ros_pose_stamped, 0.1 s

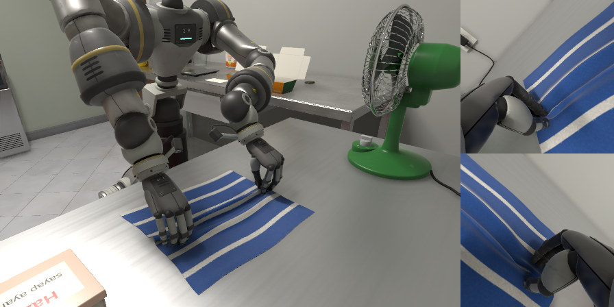R 645 -418 863, 1 0 -100, 99 -13 1, 22, tips 12 21 104, 18 55 105, 3 55 105, -10 53 102, -23 56 92. L 672 -188 863, 3 -1 -100, -100 3 -3, 0, tips 13 -29 105, 18 -39 105, 3 -38 105, -10 -38 102, -23 -40 92. Camera 1020 -676 1227, -62 66 -42, 73 68 -1
right_pose: {position: {x: 0.6447, y: -0.4175, z: 0.8626}, orientation: {x: 0.752, y: 0.659, z: 0.004, w: 0.003}}
right_gripper: {position: 0.0218}
right_thumb: {thumb_x: 0.0123, thumb_y: 0.0208, thumb_z: 0.1043}
right_index: {index_x: 0.0176, index_y: 0.0552, index_z: 0.1051}
right_middle: {middle_x: 0.0034, middle_y: 0.0551, middle_z: 0.1049}
right_ring: {ring_x: -0.0102, ring_y: 0.0533, ring_z: 0.1023}
right_little: {little_x: -0.0233, little_y: 0.0557, little_z: 0.0920}
left_pose: {position: {x: 0.6720, y: -0.1880, z: 0.8634}, orientation: {x: -0.698, y: 0.716, z: -0.011, w: 0.008}}
left_gripper: {position: 0.0000}
left_thumb: {thumb_x: 0.0126, thumb_y: -0.0291, thumb_z: 0.1052}
left_index: {index_x: 0.0179, index_y: -0.0394, index_z: 0.1046}
left_middle: {middle_x: 0.0029, middle_y: -0.0383, middle_z: 0.1053}
left_ring: {ring_x: -0.0104, ring_y: -0.0384, ring_z: 0.1025}
left_little: {little_x: -0.0233, little_y: -0.0397, little_z: 0.0920}

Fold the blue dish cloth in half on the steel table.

right_pose: {position: {x: 0.6478, y: -0.4183, z: 0.8586}, orientation: {x: 0.752, y: 0.659, z: 0.004, w: 0.003}}
right_gripper: {position: 0.0146}
right_thumb: {thumb_x: 0.0122, thumb_y: 0.0241, thumb_z: 0.1043}
right_index: {index_x: 0.0176, index_y: 0.0512, index_z: 0.1051}
right_middle: {middle_x: 0.0034, middle_y: 0.0511, middle_z: 0.1049}
right_ring: {ring_x: -0.0102, ring_y: 0.0483, ring_z: 0.1023}
right_little: {little_x: -0.0233, little_y: 0.0496, little_z: 0.0920}
left_pose: {position: {x: 0.6725, y: -0.1873, z: 0.8596}, orientation: {x: -0.698, y: 0.716, z: -0.009, w: 0.008}}
left_thumb: {thumb_x: 0.0134, thumb_y: -0.0385, thumb_z: 0.1023}
left_index: {index_x: 0.0170, index_y: -0.0343, index_z: 0.1028}
left_middle: {middle_x: 0.0034, middle_y: -0.0363, middle_z: 0.1040}
left_ring: {ring_x: -0.0104, ring_y: -0.0391, ring_z: 0.1024}
left_little: {little_x: -0.0233, little_y: -0.0405, little_z: 0.0920}
